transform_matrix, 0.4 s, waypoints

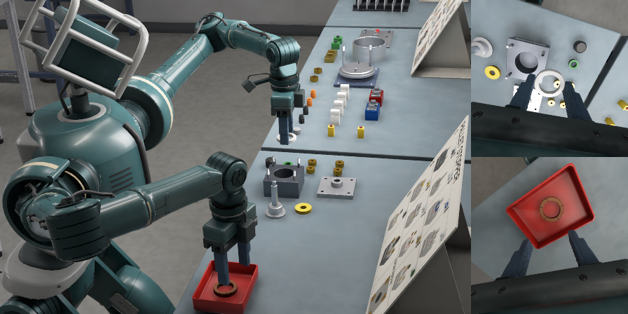R 401 -189 77, 0 0 -100, 30 95 0, 60. L 394 299 121, 0 0 -100, -5 100 0, 46. Base. Camera 798 -1342 943, -28 84 -46, 96 28 -7
right matrix: -0.953 0.303 0.000 0.401 0.303 0.953 0.004 -0.189 0.001 0.004 -1.000 0.077; gripper: 0.060
left matrix: -0.999 -0.047 0.000 0.394 -0.047 0.999 -0.003 0.299 0.000 -0.003 -1.000 0.121; gripper: 0.046
base: 0.000 0.000 0.000

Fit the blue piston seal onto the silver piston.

right matrix: -0.953 0.304 0.000 0.472 0.304 0.953 0.001 -0.247 0.000 0.001 -1.000 0.072
left matrix: -0.999 -0.047 0.000 0.394 -0.047 0.999 -0.002 0.298 0.000 -0.002 -1.000 0.121; gripper: 0.036
